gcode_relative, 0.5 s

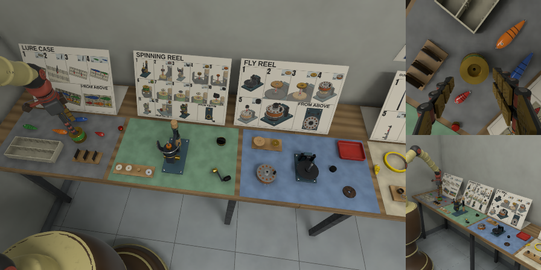R 631 1 102, 0 0 -100, 92 39 0, 66. Base. Camera -58 -470 932, 54 -7 -84, -17 -99 -2

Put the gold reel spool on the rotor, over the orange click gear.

G91 G1 X0.0 Y5.1 Z-19.6 A0.0 B0.0 C0.0 S75.6
